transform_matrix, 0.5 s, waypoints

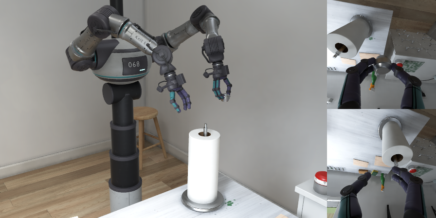R 462 -41 1086, 46 11 -88, -33 94 -5, 35, tips 0 -23 96, 8 22 96, -8 23 97. L 447 152 1091, 34 2 -94, -6 100 0, 24, tips 0 20 96, 8 -15 97, -8 -15 97. Camera 1269 -686 1422, -77 55 -31, 58 82 0
right matrix: -0.822 -0.330 0.464 0.462 -0.315 0.943 0.111 -0.041 -0.474 -0.055 -0.879 1.086; gripper: 0.035; thumb: 0.000 -0.023 0.096; index: 0.008 0.022 0.096; middle: -0.008 0.023 0.097
left matrix: -0.940 -0.056 0.337 0.447 -0.054 0.998 0.017 0.152 -0.337 -0.002 -0.941 1.091; gripper: 0.024; thumb: 0.000 0.020 0.096; index: 0.008 -0.015 0.097; middle: -0.008 -0.015 0.097

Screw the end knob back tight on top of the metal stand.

right matrix: -0.826 -0.324 0.460 0.457 -0.308 0.945 0.112 -0.155 -0.471 -0.049 -0.881 1.099; index: 0.008 0.023 0.096
left matrix: -0.940 -0.057 0.337 0.477 -0.054 0.998 0.016 0.052 -0.337 -0.004 -0.941 1.090; gripper: 0.009; thumb: 0.000 0.003 0.090; index: 0.008 0.000 0.092; middle: -0.008 -0.002 0.092
